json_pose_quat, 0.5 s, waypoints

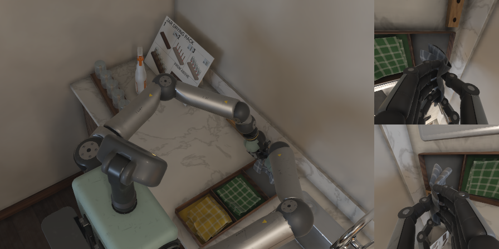R 716 -38 1100, 42 21 -88, -90 -1 -43, 0, tips 0 -11 146, 23 1 146, 0 7 148, -23 -2 146. L 715 43 1093, 42 -22 -88, 90 0 43, 1, tips 0 17 145, 23 0 145, 0 -2 147, -23 3 146. Base. Camera -139 -445 2320, 42 49 -76, 81 -58 8
{"right": {"position": [0.716, -0.038, 1.100], "rotation": [0.229, -0.704, 0.667, -0.081], "gripper": 0.000, "thumb": [0.000, -0.011, 0.146], "index": [0.023, 0.001, 0.146], "middle": [0.000, 0.007, 0.148], "ring": [-0.023, -0.002, 0.146]}, "left": {"position": [0.715, 0.043, 1.093], "rotation": [0.231, 0.703, 0.667, 0.081], "gripper": 0.001, "thumb": [0.000, 0.017, 0.145], "index": [0.023, 0.000, 0.145], "middle": [0.000, -0.002, 0.147], "ring": [-0.023, 0.003, 0.146]}, "base": [0.000, 0.000, 0.000]}

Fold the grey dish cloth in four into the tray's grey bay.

{"right": {"position": [0.787, -0.037, 1.096], "rotation": [0.302, -0.690, 0.639, -0.153], "thumb": [0.000, -0.002, 0.142], "index": [0.023, -0.001, 0.145], "middle": [0.000, -0.002, 0.145], "ring": [-0.023, -0.004, 0.145]}, "left": {"position": [0.785, 0.042, 1.087], "rotation": [0.300, 0.691, 0.639, 0.153], "gripper": 0.000, "thumb": [0.000, 0.010, 0.143], "middle": [0.000, 0.003, 0.144], "ring": [-0.023, 0.003, 0.145]}}
